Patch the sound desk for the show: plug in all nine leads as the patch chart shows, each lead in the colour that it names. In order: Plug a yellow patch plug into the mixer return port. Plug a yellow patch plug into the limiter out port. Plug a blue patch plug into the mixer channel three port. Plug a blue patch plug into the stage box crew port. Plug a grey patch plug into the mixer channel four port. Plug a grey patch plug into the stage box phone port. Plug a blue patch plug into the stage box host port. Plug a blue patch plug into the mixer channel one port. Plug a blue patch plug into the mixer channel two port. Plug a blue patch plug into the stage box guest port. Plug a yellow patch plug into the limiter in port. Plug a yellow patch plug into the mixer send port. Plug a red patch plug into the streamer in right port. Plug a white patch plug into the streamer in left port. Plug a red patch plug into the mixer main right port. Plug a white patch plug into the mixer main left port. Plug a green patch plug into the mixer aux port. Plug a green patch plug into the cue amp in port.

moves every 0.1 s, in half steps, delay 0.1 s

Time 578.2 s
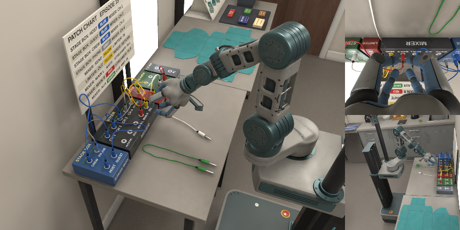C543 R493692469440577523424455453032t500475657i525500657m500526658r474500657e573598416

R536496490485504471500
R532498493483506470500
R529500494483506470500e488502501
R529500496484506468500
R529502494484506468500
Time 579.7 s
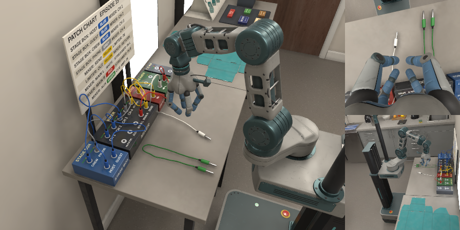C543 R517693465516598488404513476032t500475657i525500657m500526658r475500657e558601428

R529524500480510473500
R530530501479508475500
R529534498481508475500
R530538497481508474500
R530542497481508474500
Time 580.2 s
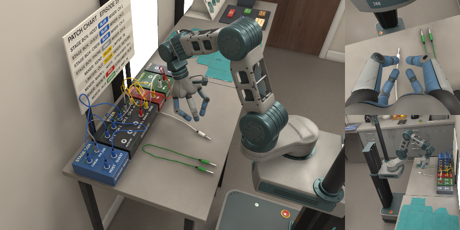C543 R526700464538587469408533480032t500475657i525500657m500526658r475500657e548606440

R529546498481508474500
R527540499485508475500
R521532499489506481500
R513520500492502489500
hold
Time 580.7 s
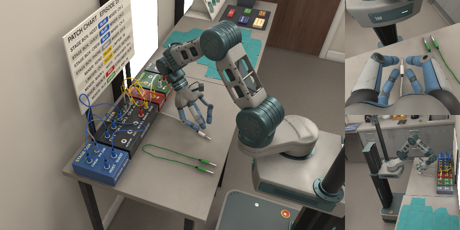C543 R533710463553572454415549480032t500475657i525500657m500526658r475500657e537616454

hold
hold
R501500498
R500502500
R500506500
R500510500
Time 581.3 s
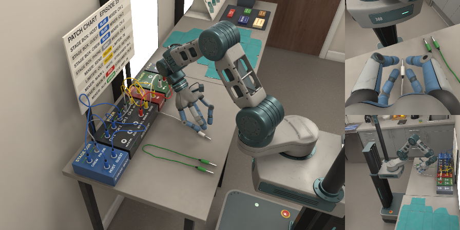C543 R534711463553571454415549480032t500475657i525500657m500526658r475500657e537616455

R501510498
R501510498501500498500
R500510500
R499510502500498500500
R500510500
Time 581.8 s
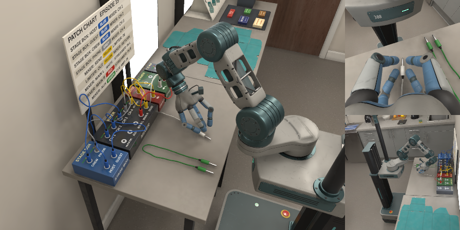C543 R534714463553571454416550479032t500475657i525500657m500526658r475500657e535618455

R500510500
R500510500
R500508500
R502508501501500498500
R500508500
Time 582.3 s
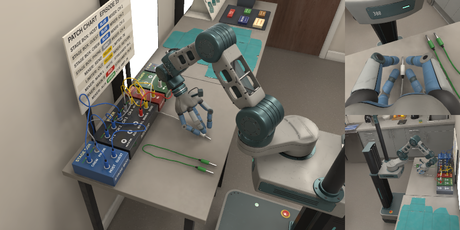C543 R534716463554571455416550479032t500475657i525500657m500526658r475500657e535619456

R500508500500498500500
R500508500
R500508500500500500500
R500506500
R500506500
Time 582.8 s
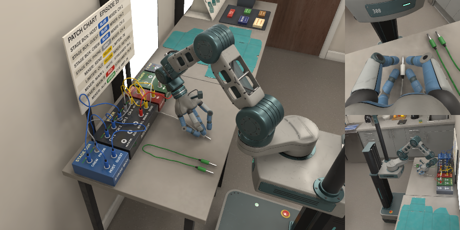C543 R534718463555571455416550478032t500475657i525500657m500526658r475500657e533620457

R500506500
R499506502
hold
R500500500m500501500
hold
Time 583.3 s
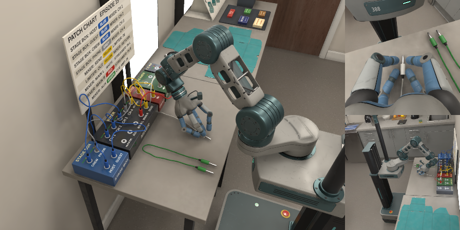C543 R534720463554571455416550478030t500475657i525500657m500524657r475500657e533621457

hold
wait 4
R500502500t500504500i496500500m500496500r504500500
R500504500
Rt500505500i496500500m500496500r504500500
R502502501t500505500i496500500m500496500r504500500
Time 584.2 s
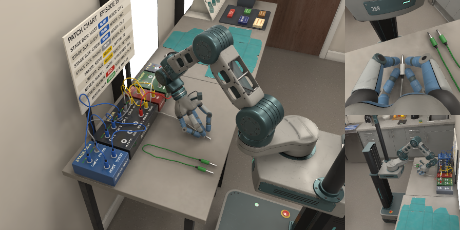C543 R533720463554571455416550478024t500479657i522500657m500521657r478500657e533621457

Rt500505500i496500500m500501500r499500500
Rt500505500i496500500
Rt500505500i495500500
Rt500505500i495500500
Rt500505500i495500500
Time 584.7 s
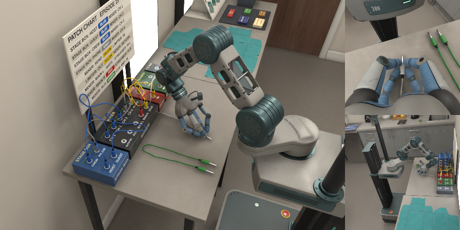C543 R534720463554571455416550478016t500486657i516500657m500521657r479500657e533621457

Rt500505500i495500500
Rt500505500i495500500
Rt500505500i495500500
Ri493500499
Rt500504498i495500498m500498500r502500500
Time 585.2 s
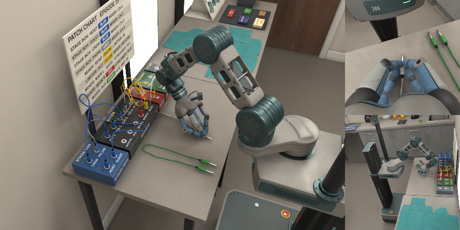C543 R534720463554571455416550478011t500491659i512500659m500521657r479500657e533621457

Rt500506496i491500495m500494498r506500498
Rt500509494i486500491m500489495r511500495
Rt500510494m500489495
Ri486500492r510500495
hold
hold
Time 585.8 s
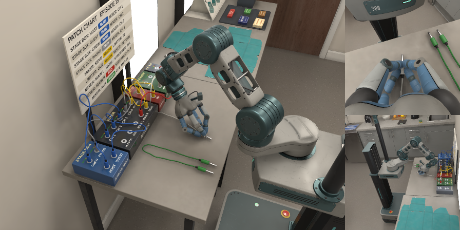C543 R534720463554571455416550478007t500493657i511500658m500519656r481500656e533621458

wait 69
R498494499
R498488499
R500482500
R499476502
R499472502503500504500
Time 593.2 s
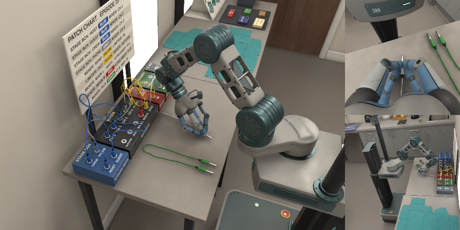C543 R533718463554571455416550478007t500493657i511500658m500519656r481500656e534620457

R497468501506500507500
R493462501511498514500
R488458503515496520500
R482456505516496523500
R480454506516498523500
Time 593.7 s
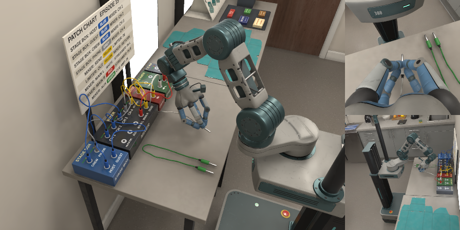C543 R532709463547580462412543481007t500493657i511500658m500519656r481500656e541611449

R474452508518498524500
R472450509518496522500
R469452510517496521500
R467454509517498521500
R469456510518498524500
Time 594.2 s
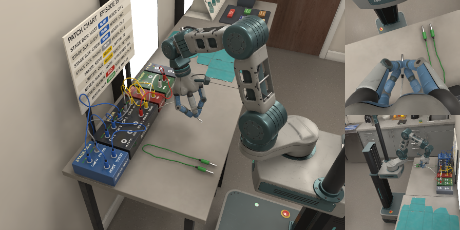C543 R524696466529593477405526484007t500493657i511500658m500519656r481500656e552603437

R470458508518496524500
R469462505516494523500
R465464504513492524500
R462464500513492524500
R461462497513492524500
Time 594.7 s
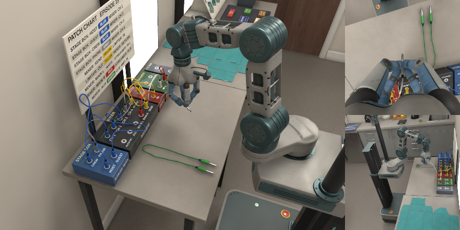C543 R514685468509599492402507482007t500493657i511500658m500519656r481500656e561599428

R459462494513492524500
R456464490514492526500
R455468488515492525500
R457472489515494525500
R457478489515494525500
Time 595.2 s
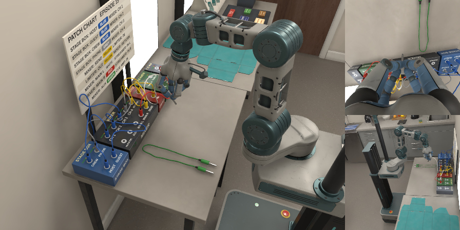C543 R502676466486599505404488474007t500493657i511500658m500519656r481500656e568598420

R459482489516492523500
R461490488516492523500
R461502488513492524500
R464516487512492526500
R464530487511492527500
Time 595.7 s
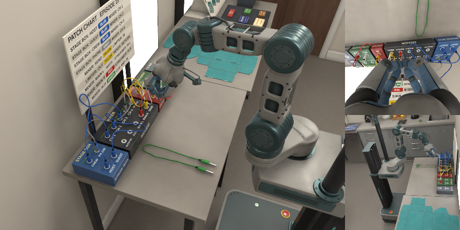C543 R490672464464592517411472465007t500493657i511500658m500519656r482500656e573598414

R465542486511492527500
R468550487512492526500
R472550494511492523500
R474548499510494522500
R478546505506496516500
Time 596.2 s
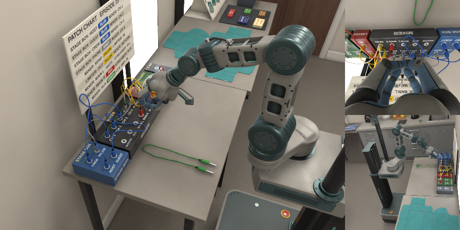C543 R480683461443579522422456455007t500493657i511500658m500519656r482500656e572598413

R481544509504498511500
R480544510503500508500e462512520
R481542509503500508500
R487534505501500507500
R491524505
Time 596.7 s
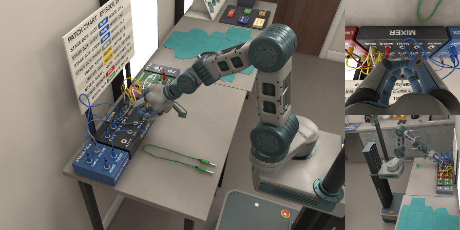C543 R474694462434571524428450451007t500493657i511500658m500519656r482500656e563600419

R496512505
R500504500502500501500
hold
R500500500
hold
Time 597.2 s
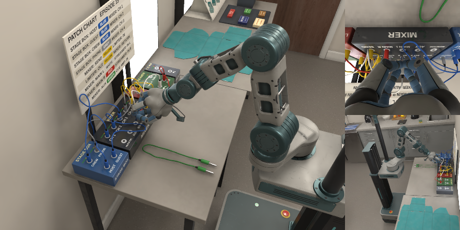C543 R473697463433570525429449451007t500493657i511500658m500519656r482500656e560601421

hold
hold
hold
R499498502
hold
hold
R500500500
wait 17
R500504500
R498508499
